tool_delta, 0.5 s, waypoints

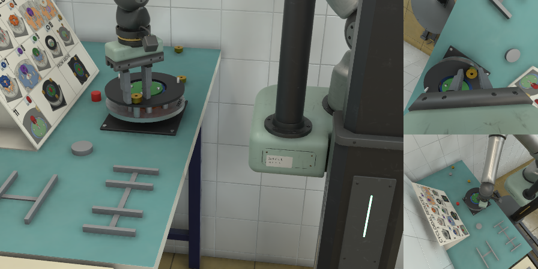R -132 524 1103, 0 100 1, -84 1 -54, 34. Camera 614, 0 49 87, 100 -1 0

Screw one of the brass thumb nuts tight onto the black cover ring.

R500500500500500448466
